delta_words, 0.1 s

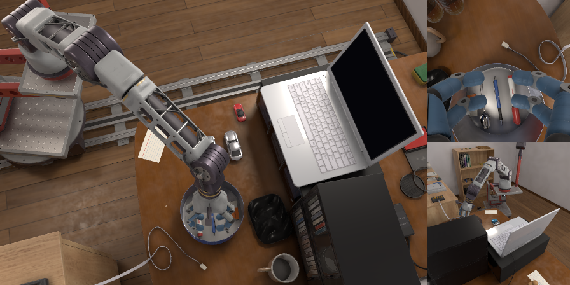R -5 1112 171, 0 90 -44, -100 1 1, 34, tips 18 -25 131, 18 25 130, -18 25 130, -18 -25 130. Base. Camera 1254, 0 93 36, 100 0 0

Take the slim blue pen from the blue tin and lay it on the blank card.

R down 5 away 4 tipaway 0 close 1t500502500i500499500m500499500r500501500 B500500500
